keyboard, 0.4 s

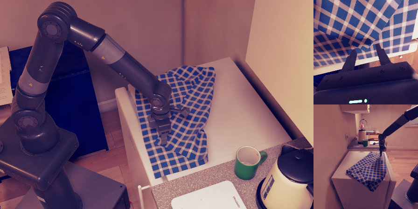R -35 1138 885, -1 100 0, 27 0 -96, 56. Camera 2038, -3 74 68, 100 5 0

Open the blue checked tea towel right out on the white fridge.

> a4 f28 w5 e1
